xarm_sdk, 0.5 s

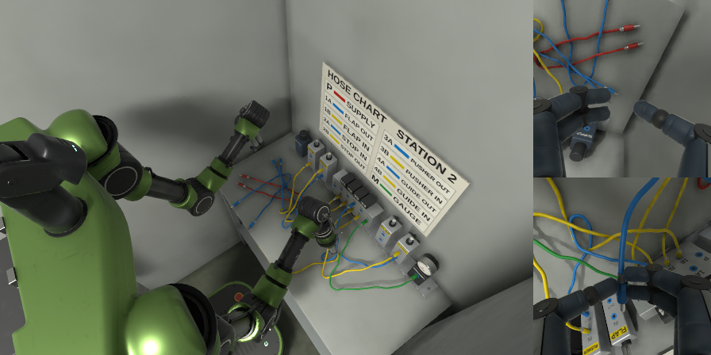R 556 -65 140, 39 15 -91, 36 88 30, 6, tips 0 -12 128, 12 10 130, -12 11 130. L 515 400 207, 0 0 -100, -26 97 0, 24, tips 0 21 130, 12 -20 131, -12 -20 131. Base. Camera 212 -380 1277, 22 48 -85, 83 -54 -10
right.set_servo_cartesian([556.2, -65.4, 139.8, 161.5, 16.7, 152.3])
right.set_gripper_position(39)
right.move_thumb(0.0, -12.3, 127.7)
right.move_index(11.5, 10.0, 130.2)
right.move_middle(-11.5, 11.2, 130.4)
left.set_servo_cartesian([514.8, 399.7, 207.1, -179.9, -0.1, -165.0])
left.set_gripper_position(159)
left.move_thumb(0.0, 20.9, 129.5)
left.move_index(11.5, -19.9, 130.6)
left.move_middle(-11.5, -19.8, 130.8)
base.move(0.0, 0.0, 0.0)

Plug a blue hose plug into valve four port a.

right.set_servo_cartesian([581.1, -58.5, 132.0, 163.5, 8.3, 162.4])
right.set_gripper_position(0)
right.move_thumb(0.0, -6.3, 124.7)
right.move_index(11.5, 5.2, 127.6)
right.move_middle(-11.5, 5.5, 127.7)
left.set_servo_cartesian([514.7, 399.6, 207.1, -179.9, -0.1, -165.0])
left.set_gripper_position(161)
left.move_thumb(0.0, 20.9, 129.4)
left.move_index(11.5, -19.5, 130.5)
left.move_middle(-11.5, -19.7, 130.7)
